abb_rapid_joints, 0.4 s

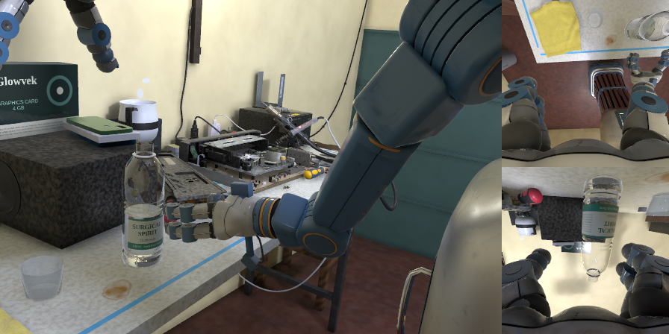R joints -65 108 -43 104 47 -59 -58, 538 29 114, 98 5 -17, -5 100 0, 88, tips 0 -56 116, 15 55 117, -15 55 117. L joints -5 39 -15 74 -12 66 88, 561 263 350, 0 0 -100, 0 -100 0, 115, tips 0 72 116, 15 -71 117, -15 -71 117. Torso joints 239. Camera 135 541 377, 50 -82 -27, -84 -54 8
T_ROB_R: MoveAbsJ [-65.5,108.1,-42.7,104.3,47.4,-58.9,-57.5], vmax, fine, tool0;
T_ROB_R: g_MoveTo 88.3;
T_ROB_R: Set_thumb [0.0,-56.1,116.1];
T_ROB_R: Set_index [15.0,54.9,117.4];
T_ROB_R: Set_middle [-15.2,54.9,117.4];
T_ROB_L: MoveAbsJ [-5.0,38.8,-14.8,74.0,-11.7,66.2,88.1], vmax, fine, tool0;
T_ROB_L: g_MoveTo 114.6;
T_ROB_L: Set_thumb [0.0,72.0,115.6];
T_ROB_L: Set_index [15.2,-70.7,117.3];
T_ROB_L: Set_middle [-15.2,-70.7,117.3];
Set_torso [239.3];

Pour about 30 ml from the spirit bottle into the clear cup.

T_ROB_R: MoveAbsJ [-54.7,107.3,-42.7,98.2,35.8,-70.8,-59.5], vmax, fine, tool0;
T_ROB_R: g_MoveTo 87.8;
T_ROB_R: Set_thumb [0.0,-55.6,116.3];
T_ROB_R: Set_index [15.0,54.6,117.6];
T_ROB_R: Set_middle [-15.2,55.7,117.2];
T_ROB_L: MoveAbsJ [-5.0,38.9,-14.8,74.0,-11.7,66.2,88.2], vmax, fine, tool0;
